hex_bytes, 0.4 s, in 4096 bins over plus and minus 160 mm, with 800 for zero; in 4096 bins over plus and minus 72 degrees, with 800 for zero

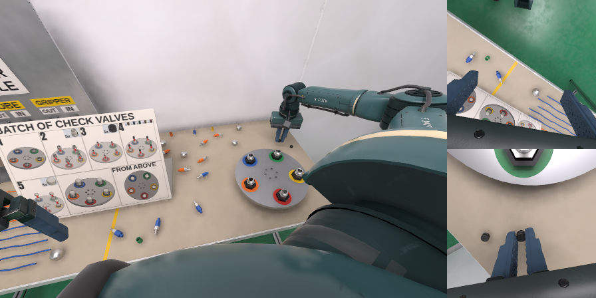R 241 479 547, 0 100 0, -100 0 9, 12. L -295 267 59, 0 100 0, -83 0 -56, 110. Base. Head -34 45. Camera 533, 0 70 71, 100 0 0

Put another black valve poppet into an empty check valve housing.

99D8715DC8017FA7D2EB5800800800800800800000800800800800800
